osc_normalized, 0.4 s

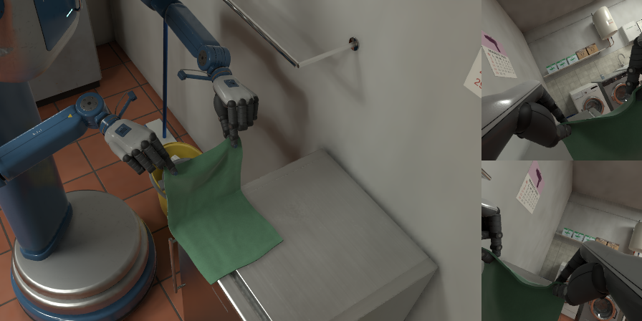R 502 -164 1068, 70 -17 -70, 54 -51 67, 0, tips 22 54 178, 25 73 179, 9 64 89, -14 61 79, -31 59 72. L 646 -15 1070, 26 -60 -76, -57 54 -62, 0, tips 23 -53 177, 24 -73 178, 9 -64 89, -15 -61 79, -31 -59 73. Camera 846 -1044 2176, -11 65 -75, 98 22 4

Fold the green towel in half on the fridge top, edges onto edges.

[0.002, -0.008, -0.005, 0.000, 0.000, 0.000, 1.00, 0.000, 0.000, 0.000, 0.000, 0.000, 0.000, 0.000, 0.000, 0.000, 0.000, 0.000, 0.000, 0.000, 0.000, 0.000, 0.003, -0.003, -0.002, 0.000, 0.000, 0.000, 1.00, 0.000, 0.000, 0.000, 0.000, 0.000, 0.000, 0.000, 0.000, 0.000, 0.000, 0.000, 0.000, 0.000, 0.000, 0.000]
